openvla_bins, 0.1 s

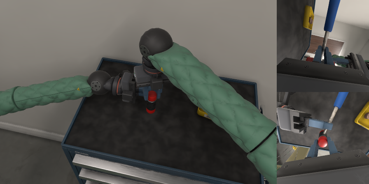R 44 10 835, -1 64 77, 98 -15 14, 29. L 64 4 894, 97 18 -15, 0 -64 -77, 10. Camera 817, 0 -64 -77

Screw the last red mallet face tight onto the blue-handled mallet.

128 128 128 128 141 144 0 128 128 128 128 128 128 1
